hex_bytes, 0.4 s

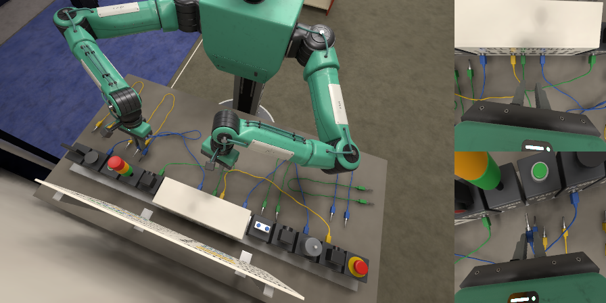R -322 717 343, -11 97 -23, -90 1 44, 14. L -27 678 232, -15 96 -24, -85 0 53, 21. Base. Camera 819, 2 91 40, 100 -2 0

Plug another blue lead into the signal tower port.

8026A69A082D80673FFFF8017FC802800800800CF5800800800
